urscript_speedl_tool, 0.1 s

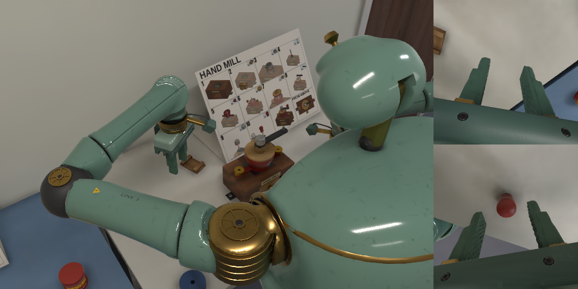R 312 875 794, 0 100 0, 31 0 95, 53. L -112 729 707, 0 100 0, -41 0 -91, 39. Base. Camera 1731, -2 69 73, 100 2 0

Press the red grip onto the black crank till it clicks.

speedl(in_tool([-0.002, 0.006, 0.112, 0.00, 0.00, 0.00]), a=5) # right
rq_move(133) # right
speedl(in_tool([0.000, 0.000, 0.000, 0.00, 0.00, 0.00]), a=5) # left
rq_move(165) # left
set_base([0.000, 0.000, 0.00])
